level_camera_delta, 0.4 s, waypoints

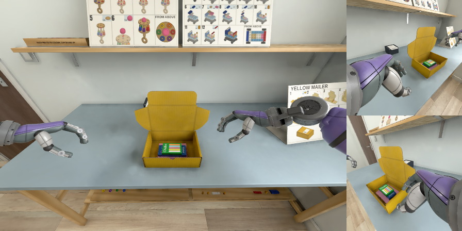R 200 309 314, -61 77 -21, -41 -8 91, 42, tips 15 18 124, 21 75 126, 4 76 125, -13 77 122. L -327 312 254, 57 81 -13, -33 8 -94, 40, tips 15 -21 124, 21 -75 125, 4 -76 125, -12 -77 122. Base. Head 0 36. Camera 478, 0 58 81, 100 0 0

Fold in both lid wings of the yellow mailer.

R517496521497498510499t500501500m500499500r500500500 L580494566495510485502t500503500i500501500m500502500r500500500 B500500500
